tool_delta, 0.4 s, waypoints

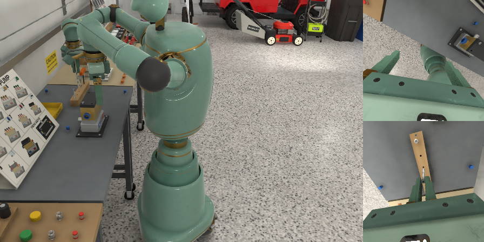R -517 563 1504, 0 100 -1, -100 0 -5, 9. L -268 445 968, 0 100 0, -30 0 95, 110. Base. Camera 1567, 2 49 87, 100 -4 0

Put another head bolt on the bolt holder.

R500501517499500501498 L500500500 B500500500
